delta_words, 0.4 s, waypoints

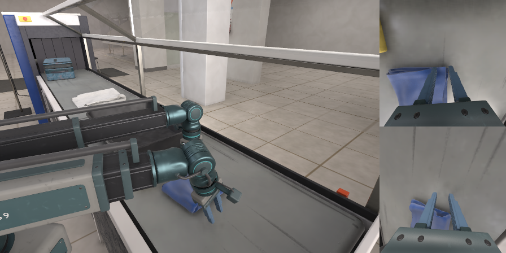R 69 490 453, 23 94 23, -65 33 -68, 30. L 4 503 691, 1 100 0, 70 0 72, 30. Camera 529, 0 42 91, 100 1 0

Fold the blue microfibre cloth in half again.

R up 1 L up 1 close 8
